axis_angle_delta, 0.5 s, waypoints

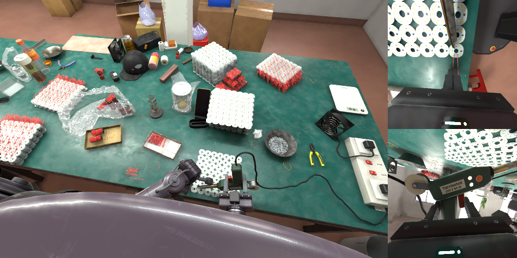R 345 -102 896, 97 5 -22, -12 95 -30, 54. L 311 103 770, 1 16 -99, -100 7 0, 0. Base. Head 12 58. Camera 120 14 1567, 52 11 -85, 21 -98 0

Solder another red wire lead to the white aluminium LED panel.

right position: 0.0 0.0 0.1; rotation: -0.58 -0.79 0.23 0.1; gripper: 4.4
left position: -0.1 -0.4 -0.6; rotation: 0.36 -0.93 -0.02 0.4; gripper: 0.7
base: 0.0 0.0 0.0
head: -0.1 0.0
